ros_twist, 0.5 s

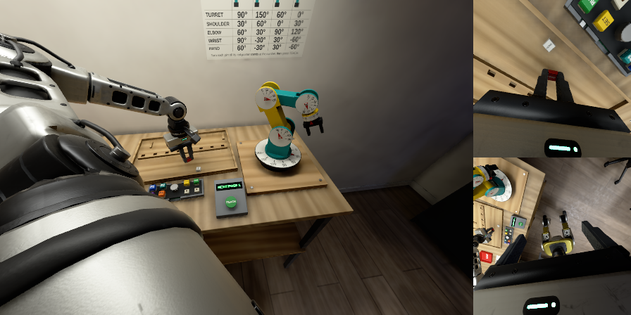R 402 -41 536, 0 0 -100, 0 -100 0, 110. L 287 520 52, 0 0 -100, -99 14 0, 17. Base. Head 45 43. Camera 99 59 483, 52 52 -68, 71 -71 0

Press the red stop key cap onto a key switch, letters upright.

right_twist: {linear: {x: 0.000, y: 0.000, z: 0.000}, angular: {x: 0.00, y: 0.00, z: 0.00}}
right_gripper: {position: 0.110}
left_twist: {linear: {x: -0.029, y: -0.071, z: 0.031}, angular: {x: 0.00, y: 0.00, z: 1.39}}
left_gripper: {position: 0.009}
cmd_vel: {linear: {x: 0.000, y: 0.000}, angular: {z: 0.000}}
head: {pan: 0.00, tilt: 0.00}
